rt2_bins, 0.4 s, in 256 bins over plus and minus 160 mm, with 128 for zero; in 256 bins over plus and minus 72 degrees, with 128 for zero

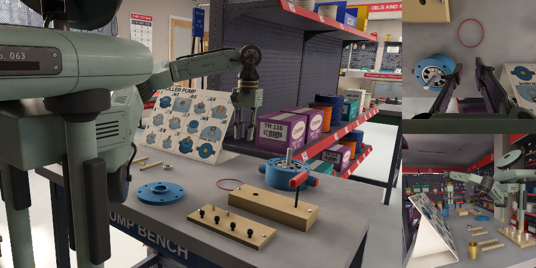R 718 -78 161, 1 0 -100, 0 100 0, 26. Base. Camera -161 -561 399, 78 58 -24, 61 -79 3

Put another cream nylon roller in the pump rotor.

0 93 193 121 128 128 128 207 128 128 128
